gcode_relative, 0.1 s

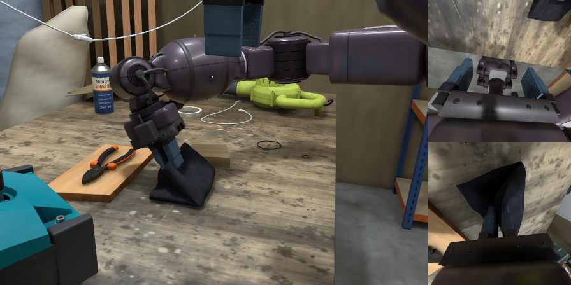R 789 -103 51, -43 -1 -90, -90 -6 43, 11. L 631 70 301, 0 0 -100, 0 -100 0, 94. Camera 521 518 344, 27 -90 -35, -96 -29 2

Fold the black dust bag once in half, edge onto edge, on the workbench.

T1 G91 G1 X0.0 Y-0.1 Z0.0 A0.0 B0.0 C0.0 S5.0
T2 G91 G1 X0.0 Y-0.1 Z0.0
